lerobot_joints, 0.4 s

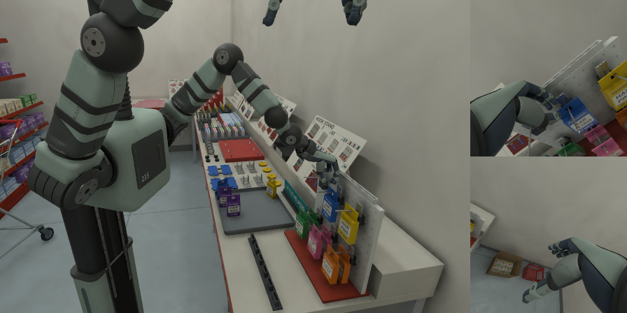R joints 154 -2 -1 24 29 -93 -27, 527 -212 1554, 0 0 -100, 100 0 0, 81, tips 13 -10 103, 18 89 104, 3 89 105, -11 90 102. L joints 141 4 11 103 27 8 29, 611 229 1121, 24 -7 -97, -84 -52 -17, 13, tips 13 -27 104, 20 -52 105, 5 -52 105, -8 -34 56. Torso joints 840. Base. Camera 545 -596 1523, -26 89 -38, 96 28 0
{"right_j1.pos": 154.3, "right_j2.pos": -2.4, "right_j3.pos": -0.6, "right_j4.pos": 24.3, "right_j5.pos": 28.7, "right_j6.pos": -93.3, "right_j7.pos": -26.8, "right_grip.pos": 100, "right_thumb_x.pos": 12.5, "right_thumb_y.pos": -10.3, "right_thumb_z.pos": 103.3, "right_index_x.pos": 17.8, "right_index_y.pos": 89.0, "right_index_z.pos": 104.3, "right_middle_x.pos": 3.3, "right_middle_y.pos": 89.5, "right_middle_z.pos": 105.3, "right_ring_x.pos": -10.6, "right_ring_y.pos": 89.9, "right_ring_z.pos": 102.2, "left_j1.pos": 141.0, "left_j2.pos": 3.9, "left_j3.pos": 11.2, "left_j4.pos": 103.3, "left_j5.pos": 26.8, "left_j6.pos": 8.2, "left_j7.pos": 29.2, "left_grip.pos": 16, "left_thumb_x.pos": 12.8, "left_thumb_y.pos": -26.8, "left_thumb_z.pos": 104.3, "left_index_x.pos": 19.9, "left_index_y.pos": -52.4, "left_index_z.pos": 105.4, "left_middle_x.pos": 5.2, "left_middle_y.pos": -51.8, "left_middle_z.pos": 104.9, "left_ring_x.pos": -8.3, "left_ring_y.pos": -33.8, "left_ring_z.pos": 55.8, "t1.pos": 840.1, "forward.pos": 0.0, "left.pos": 0.0, "turn_left.pos": 0.0}

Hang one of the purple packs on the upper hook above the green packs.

{"right_j1.pos": 154.1, "right_j2.pos": -2.5, "right_j3.pos": -0.6, "right_j4.pos": 24.0, "right_j5.pos": 28.6, "right_j6.pos": -93.4, "right_j7.pos": -26.6, "right_grip.pos": 100, "right_thumb_x.pos": 12.5, "right_thumb_y.pos": -10.2, "right_thumb_z.pos": 103.3, "right_index_x.pos": 17.8, "right_index_y.pos": 89.0, "right_index_z.pos": 104.3, "right_middle_x.pos": 3.3, "right_middle_y.pos": 89.5, "right_middle_z.pos": 105.3, "right_ring_x.pos": -10.6, "right_ring_y.pos": 89.9, "right_ring_z.pos": 102.2, "left_j1.pos": 152.4, "left_j2.pos": 4.5, "left_j3.pos": 14.0, "left_j4.pos": 124.4, "left_j5.pos": 29.0, "left_j6.pos": 15.6, "left_j7.pos": 35.0, "left_grip.pos": 16, "left_thumb_x.pos": 13.0, "left_thumb_y.pos": -26.9, "left_thumb_z.pos": 104.3, "left_index_x.pos": 19.4, "left_index_y.pos": -52.1, "left_index_z.pos": 104.7, "left_middle_x.pos": 5.2, "left_middle_y.pos": -51.8, "left_middle_z.pos": 104.9, "left_ring_x.pos": -8.3, "left_ring_y.pos": -33.4, "left_ring_z.pos": 55.9, "t1.pos": 840.1, "forward.pos": 0.1, "left.pos": 0.0, "turn_left.pos": 0.0}
